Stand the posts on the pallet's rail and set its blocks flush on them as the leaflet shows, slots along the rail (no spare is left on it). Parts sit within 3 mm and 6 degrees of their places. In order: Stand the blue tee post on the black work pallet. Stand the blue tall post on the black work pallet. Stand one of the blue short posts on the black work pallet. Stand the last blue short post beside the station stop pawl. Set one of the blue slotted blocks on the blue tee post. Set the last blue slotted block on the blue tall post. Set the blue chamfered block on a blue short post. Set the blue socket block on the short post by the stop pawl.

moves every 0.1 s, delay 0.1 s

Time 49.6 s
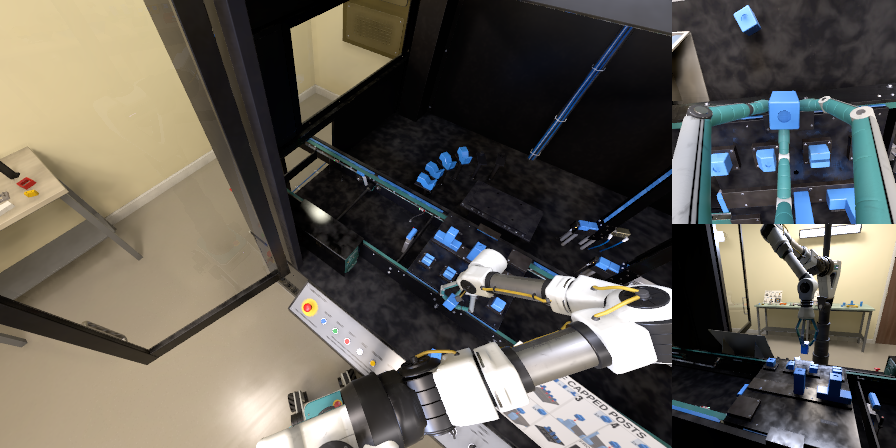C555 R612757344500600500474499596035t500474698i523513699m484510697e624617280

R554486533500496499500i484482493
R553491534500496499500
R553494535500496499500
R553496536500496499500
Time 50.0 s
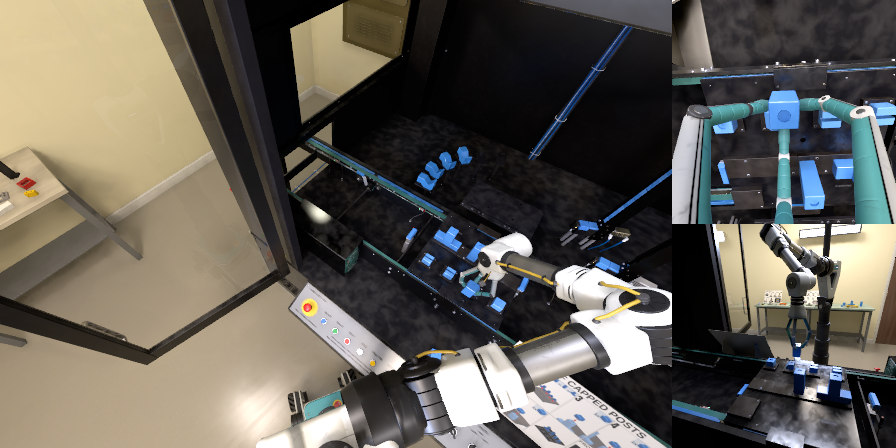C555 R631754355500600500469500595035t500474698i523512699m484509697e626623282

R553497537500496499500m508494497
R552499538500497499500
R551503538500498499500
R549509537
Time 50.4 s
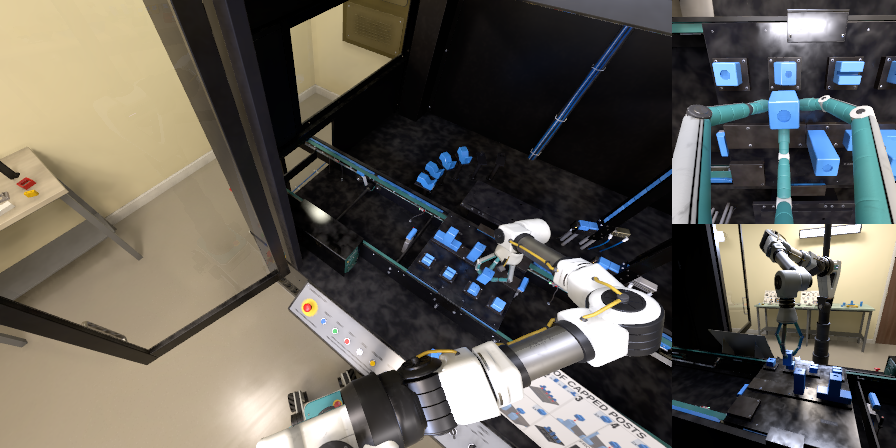C555 R647753367500600500466500594035t500474698i523512699m484509697e628633286

R542514533
R534517528
R523517520
R514514513i483483493m507494498
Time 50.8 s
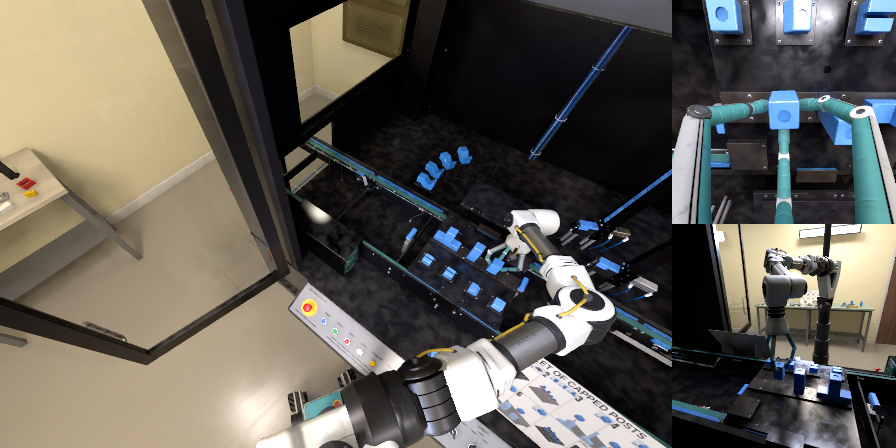C555 R660759378499600500465500594035t500474698i523512699m484509697e627654294

R506508507
R502503502
hold
hold
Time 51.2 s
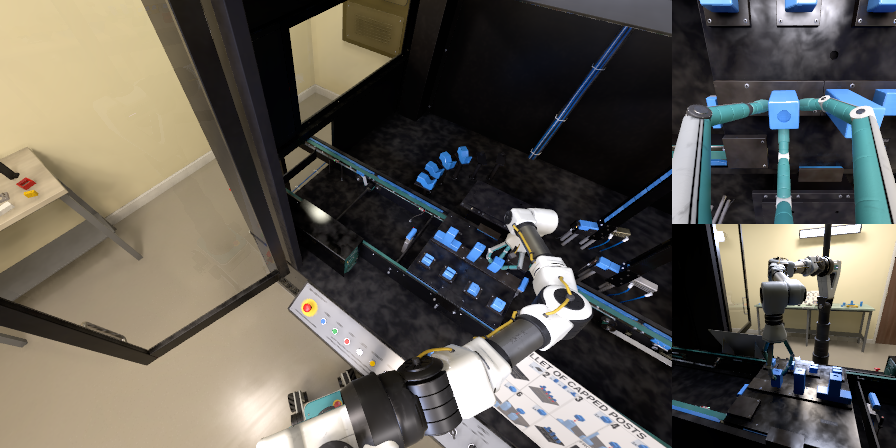C555 R663762381500600500465500594035t500474698i523512699m483509698e625665299

hold
R499500497501501500500
R500503496501502500500
R500504496
R499504497t501515496m506494498
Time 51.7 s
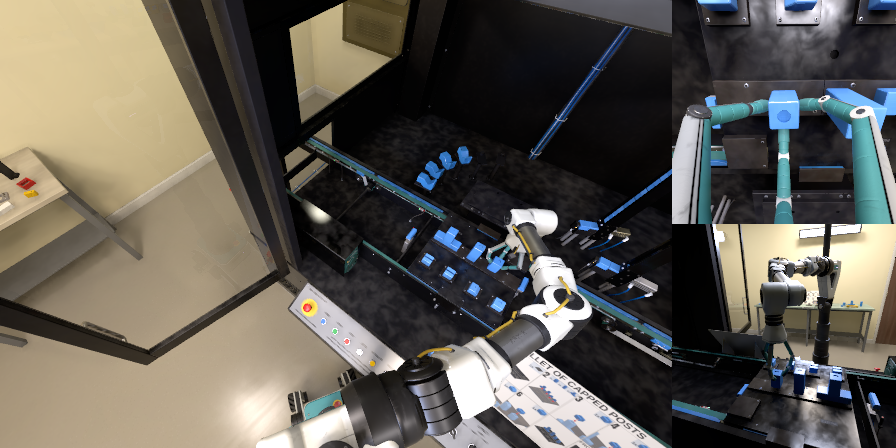C555 R664763381500600500466500594035t500474698i523512699m483509698e625665299

R498503497
R498502498
hold
R499499498
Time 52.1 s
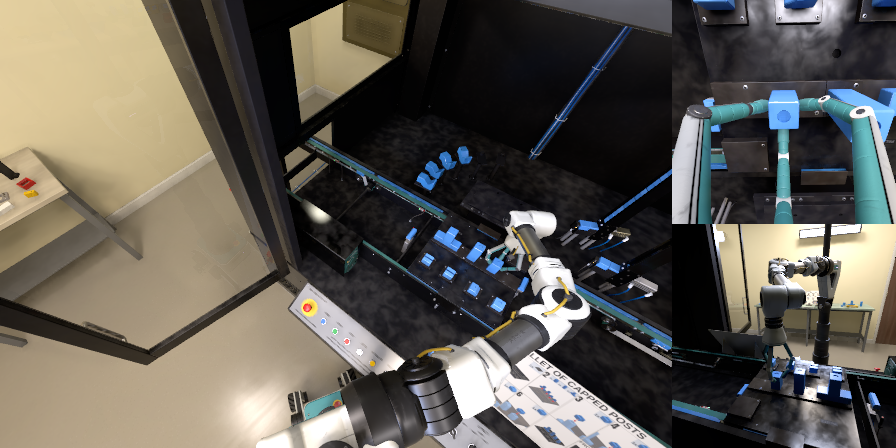C555 R664765381500600500467500594035t500474698i523512699m483509698e625666299

hold
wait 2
Rt501515496i483482493m505495498
R497497497
R497497496
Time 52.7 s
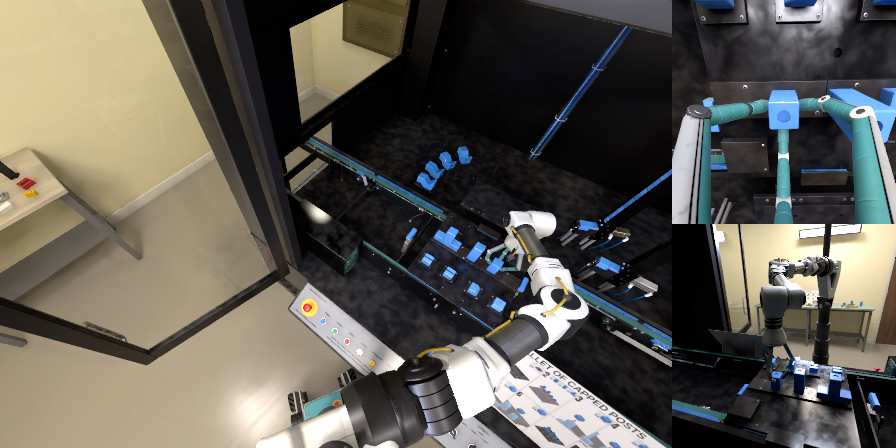C555 R664765381500600500467500594035t500474698i523512699m483509698e624666299

hold
hold
hold
Rt501512497i487487494m504496498
Rt500504499i496495498m501499499
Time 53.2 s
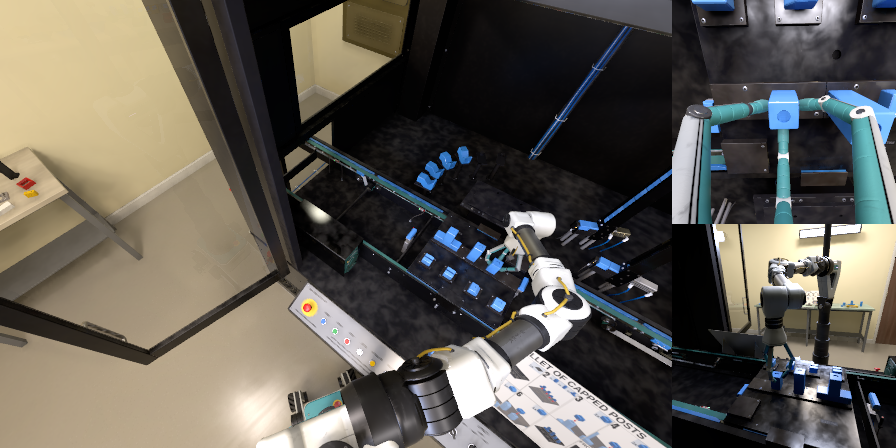C555 R663765381500600500467500594035t500474698i523512699m483509698e625666299

Rt500499500i501500500m499500500
Rt500499500i501500500m499501500
Rt500498500i501500500m498501500
Rt500498500i502501500m498501500
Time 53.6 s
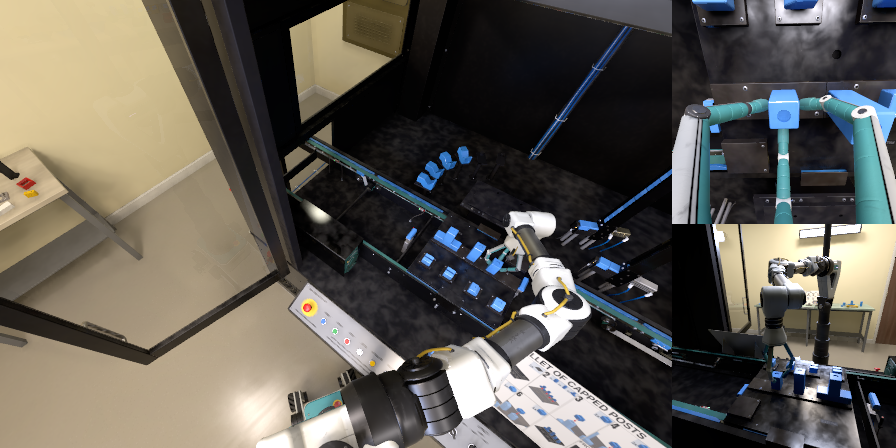C555 R664765381500600500467500594039t500471699i525514699m481510698e625666299

Rt500494500i505503500m493504501
Rt500489500i509506500m486509501
Ri508505500m487509501
Rt500495501m491506501
hold
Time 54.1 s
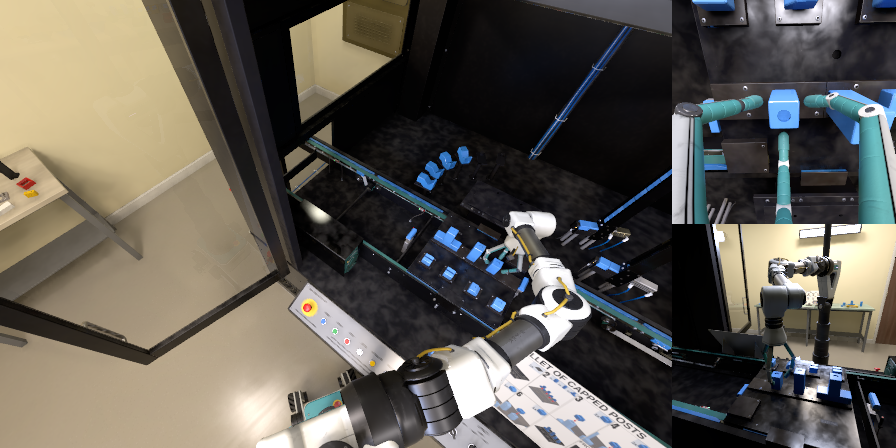C555 R664765381500600500467500594063t500461699i533519699m469518699e625665299

hold
R498497498
R498491497
R498483497
R494472492
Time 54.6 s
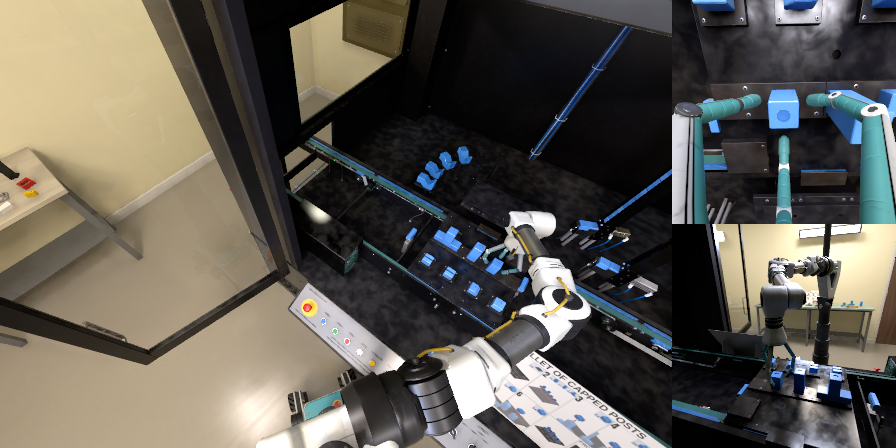C555 R663765381500600500467500594067t500459700i535520699m466520700e625665299

R488468485
R476472471
R464482458
R456492448500498501500e502437474
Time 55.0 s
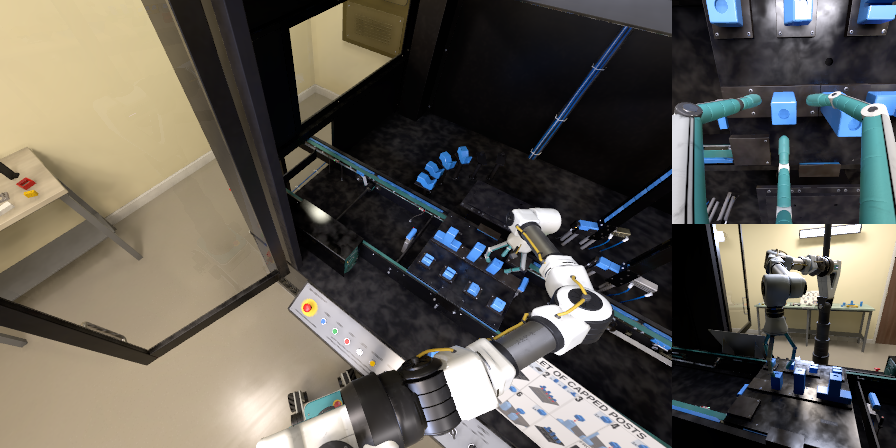C555 R659755376501600501467500594067t500460700i535520699m465520700e628645291

R453500444500496501500
R453504443500494502500
R454506443499493501500
R454506444499492501500
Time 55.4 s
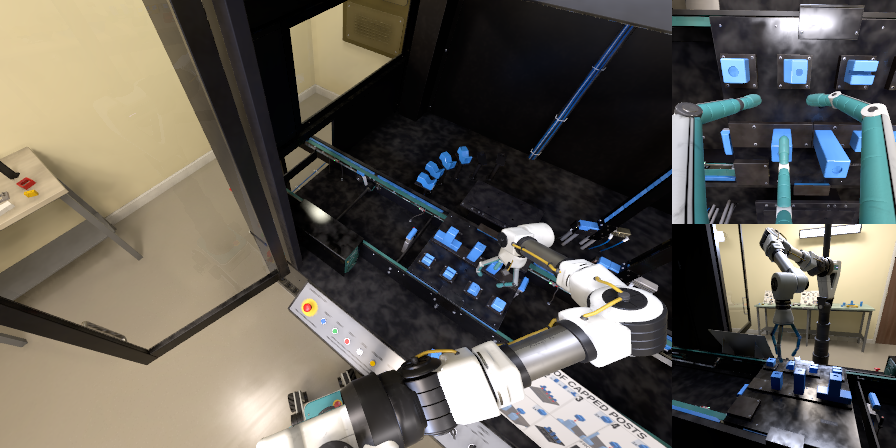C555 R646755361501600501463499593067t500460700i535520699m465520700e627629284

R454506445499492501500
R454506446500492501500
R454507446500492501500
R455512446500492501500
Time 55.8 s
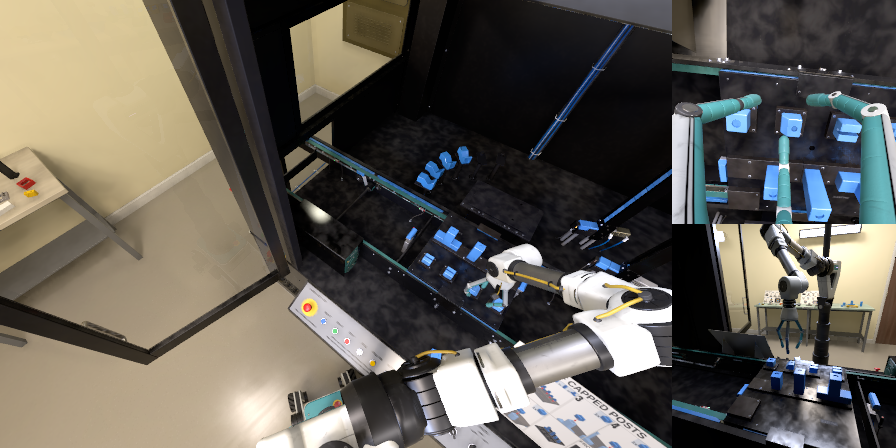C555 R629758340501600501453500588067t500460700i535520699m465520700e623613278

R456517448500492501500
R457525450499492501500
R459532453500492500500
R461540456500491501500
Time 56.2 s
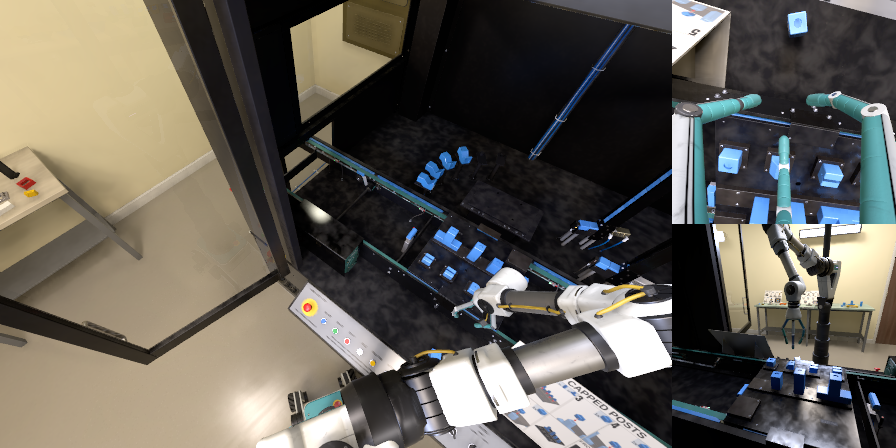C555 R617763325501600500446500584067t500460700i535520699m465520700e621610278

R463545459500491501500
R465549461500491501500
R468550465500492500500
R473548470
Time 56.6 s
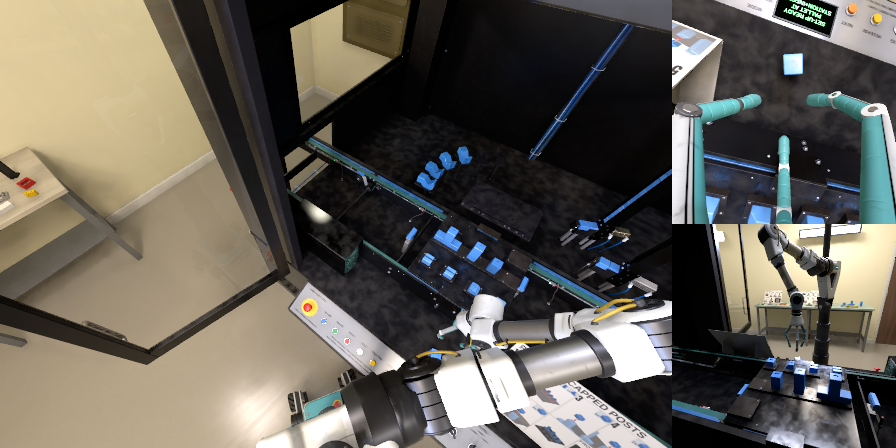C555 R604778311500600500438500579067t500460700i535520699m465520700e628623276

R479544476
R485537484
R491530490500499500500
R495518495
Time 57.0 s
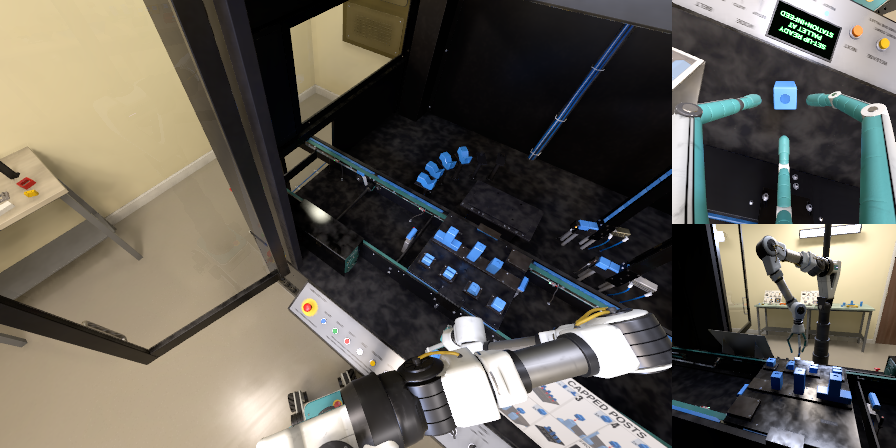C555 R596795302500600500435500576067t500460700i535520699m465520700e632642280

hold
hold
hold
hold
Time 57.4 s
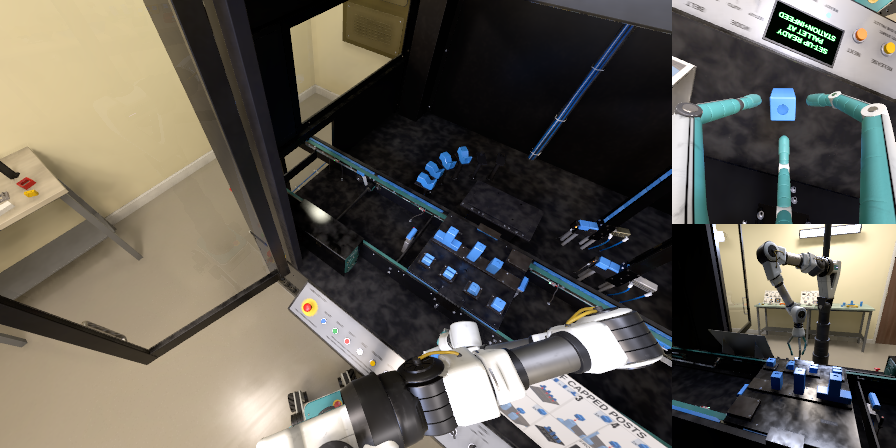C555 R596798301500600500434500575067t500460700i535520699m465520700e632644281

hold
R500499500
R500500501
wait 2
R500499500
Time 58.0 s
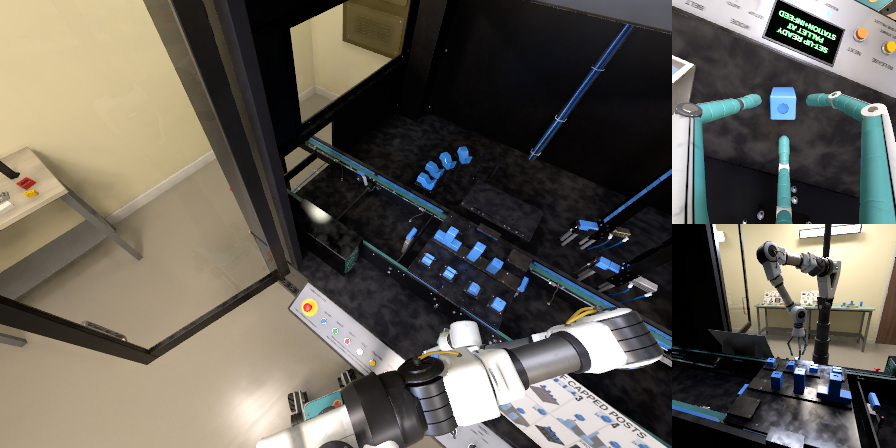C555 R596798302500600500434500575067t500460700i535520699m465520700e632645281

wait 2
R500509500t500502500i499500501m502499500
R500518500t500507500i494497501m506496500
R499522500t500512500i490494500m510494500
R500519500t500512500i489494500m511494500
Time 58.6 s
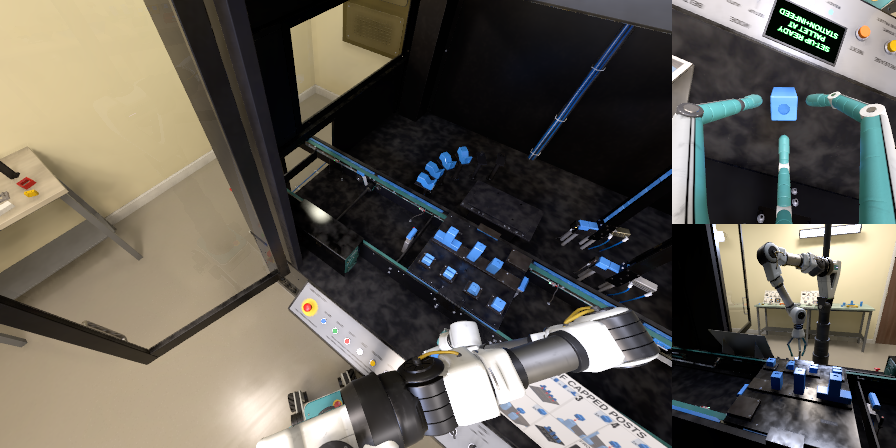C555 R596802302500600500434500575058t500464700i531518700m469518700e632649283

R499511499t500512500i489494500m511494500
Rt500503499i497498499m503498499
Rt500507497i491493496m507496497
Rt500513496i484488494m513492495
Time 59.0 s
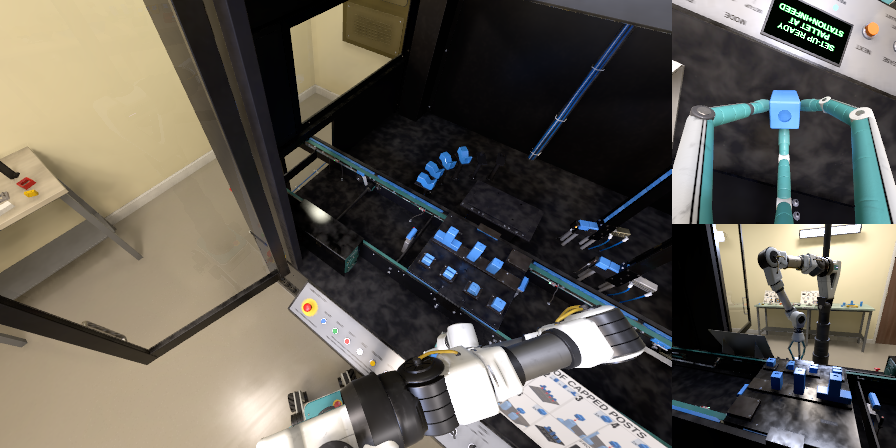C555 R596806302500600500434500575039t500473699i523515700m480512699e632651284

Rt500516495i481486493m516491494
Rt500515496i482485493
R499499499
Ri482484493m512493496
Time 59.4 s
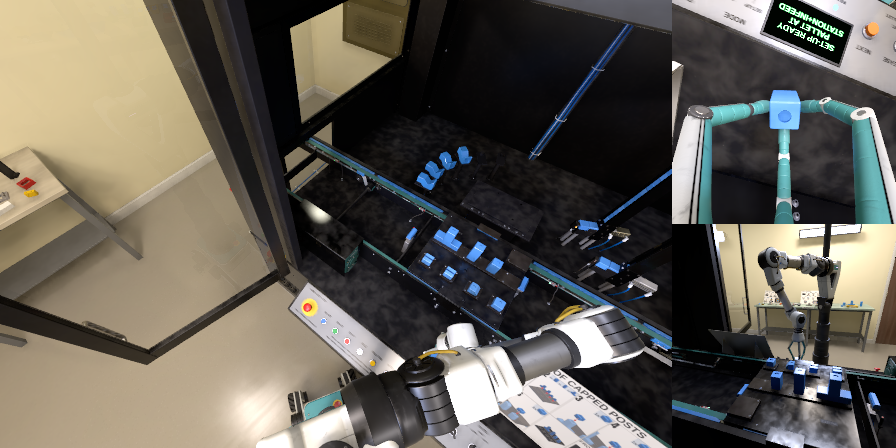C555 R596806302500600500434500575034t500475698i522515699m484509697e631651284

R500494500
R501488501
R502478503
R504468505i483483493e501473485
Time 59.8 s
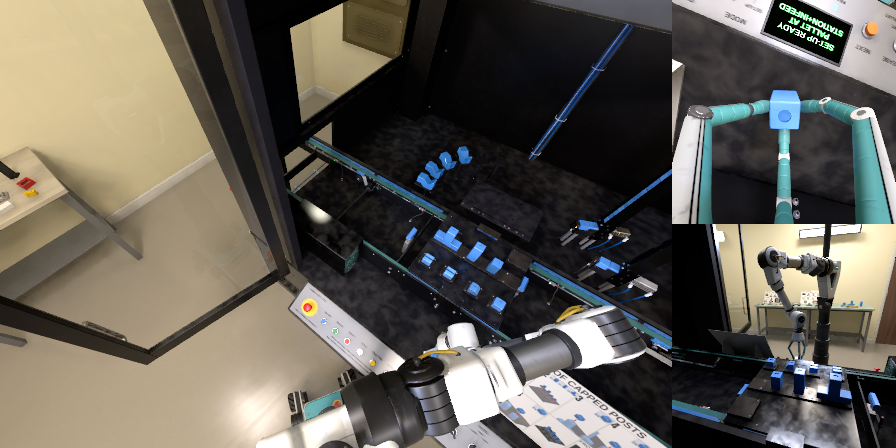C555 R597804302500600500434500575034t500475698i522515699m484509697e632649283

R509457508
R514448512501501500500
R522444514
R527443518500502500500
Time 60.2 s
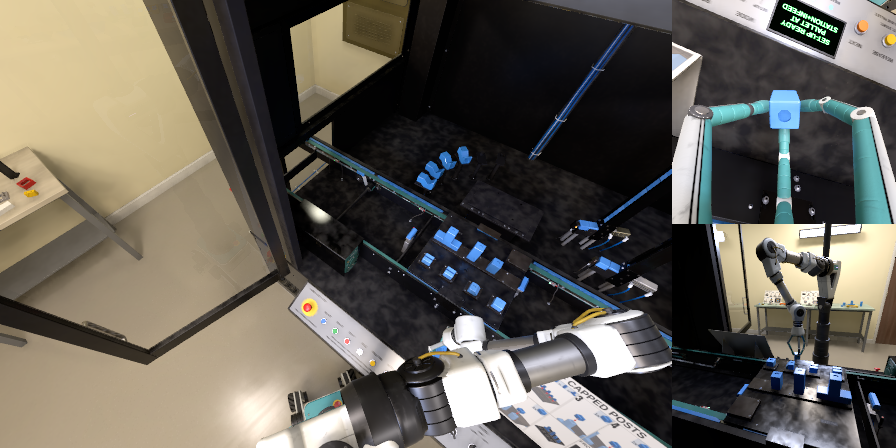C555 R599792305500600500434500575034t500475698i522514699m484509697e631638278

R533445520500504500500
R537448522500507500500e475442507
R540452523500508500500i483482493m512494496e471447517
R542456525500508500500e469453525
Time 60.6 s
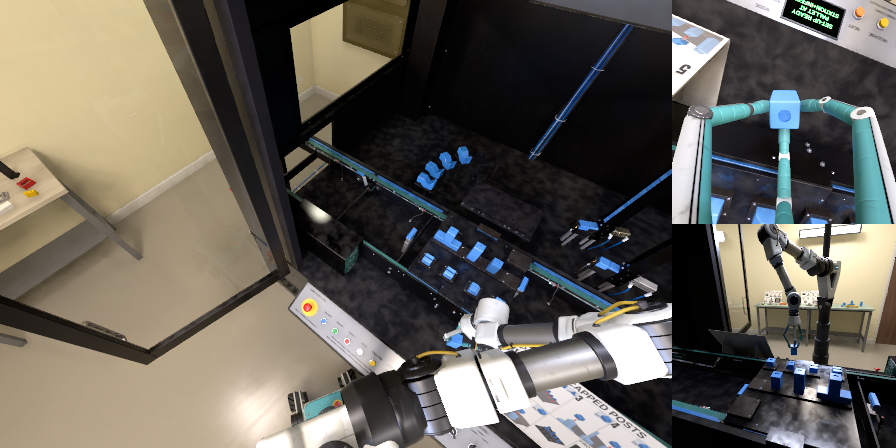C555 R610774312500600500438500578034t500475698i522514699m484509697e626618275

R545461529500508499500e477468520
R547465532500509499500e491487504
R548472534500509499500e505505492
R548477535500509500500e515520488
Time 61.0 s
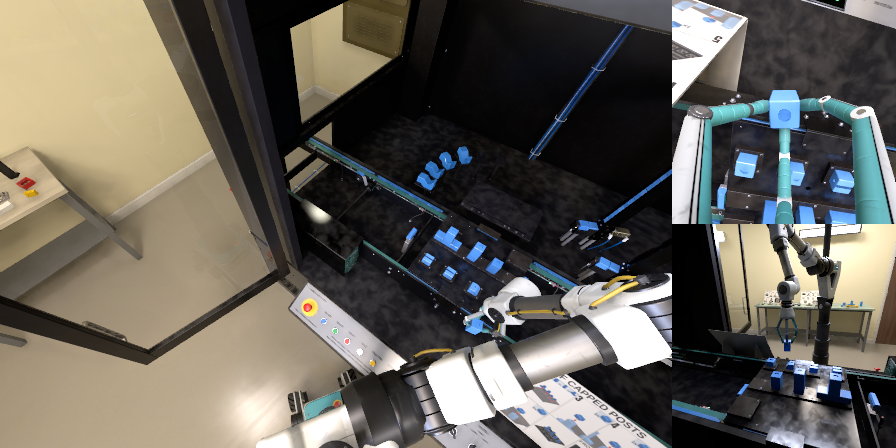C555 R627760321501600501445500584034t500475698i523513699m485510697e618604280

R549484537499509501500i483483493m510493496e519529493
R550488540499509501500e520536501
R550493542500509500500e518540509
R550495542500509499500e517544514
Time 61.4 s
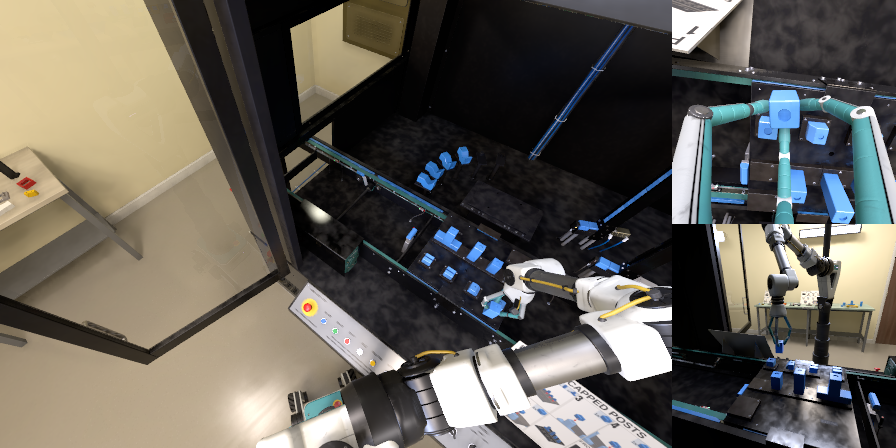C555 R644754334500600500455500589034t500475699i523513699m485509697e622611277

R551496542500508499500e515548519
R551498543500507499500e514554523
R550502543e512562528
R548508543
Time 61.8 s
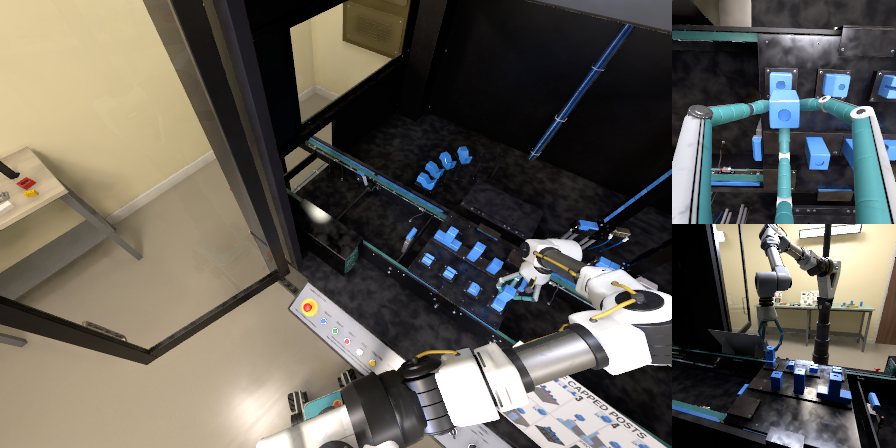C555 R663753351500600500464500593034t500475699i523513699m485509697e628630284

R542513538
R534516532m509493497
R524517523
R516515515
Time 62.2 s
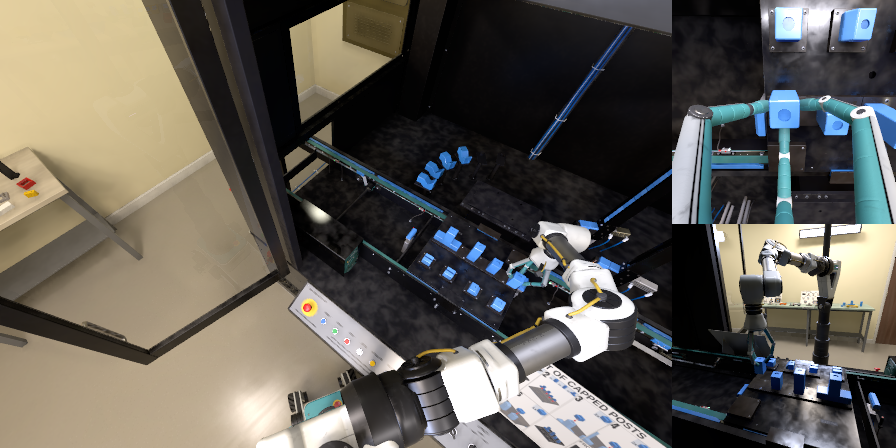C555 R676757363499600500465500594034t500474699i523513699m485509697e628647291

R508509507
hold
R499499498
hold
